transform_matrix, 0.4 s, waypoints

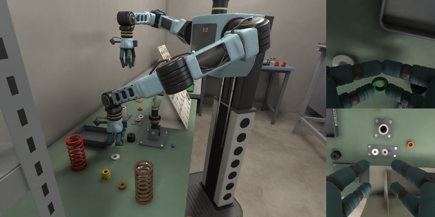R 399 -265 329, 0 1 -100, -43 -90 -1, 28, tips 19 -22 131, 19 22 131, -19 22 131, -19 -22 131. L 499 25 27, -1 0 -100, -31 -95 0, 0, tips 19 7 105, 19 -5 104, -19 -15 109, -19 14 109. Base. Camera 522 731 511, -29 -87 -40, -95 30 3
right matrix: 0.905 -0.426 -0.001 0.399 -0.426 -0.905 0.007 -0.265 -0.004 -0.006 -1.000 0.329; gripper: 0.028; thumb: 0.019 -0.022 0.131; index: 0.019 0.022 0.131; middle: -0.019 0.022 0.131; ring: -0.019 -0.022 0.131
left matrix: 0.949 -0.314 -0.012 0.499 -0.314 -0.949 0.003 0.025 -0.013 0.001 -1.000 0.027; gripper: 0.000; thumb: 0.019 0.007 0.105; index: 0.019 -0.005 0.104; middle: -0.019 -0.015 0.109; ring: -0.019 0.014 0.109
base: 0.000 0.000 0.000

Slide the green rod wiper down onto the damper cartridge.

right matrix: 0.905 -0.426 -0.001 0.399 -0.426 -0.905 0.006 -0.265 -0.004 -0.005 -1.000 0.329
left matrix: 0.993 -0.119 -0.016 0.441 -0.119 -0.993 0.005 0.034 -0.016 -0.003 -1.000 0.178; thumb: 0.019 0.006 0.105; index: 0.019 -0.003 0.103; middle: -0.019 -0.005 0.101; ring: -0.019 0.003 0.102
